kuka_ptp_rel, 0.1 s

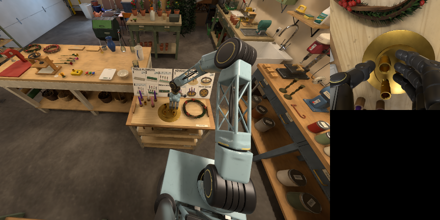R joints -3 56 30 99 -44 37 -128, 675 289 84, 0 0 -100, -99 -11 0, 41, tips 0 -33 176, 30 30 178, 0 31 178, -30 31 178. Torso joints 705. Camera 10 220 965, 55 13 -83, 23 -97 0

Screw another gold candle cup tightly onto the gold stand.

PTP_REL {A1 0.36, A2 0.20, A3 0.33, A4 -0.18, A5 -0.10, A6 0.26, A7 -1.30}
GRIP(40.6)
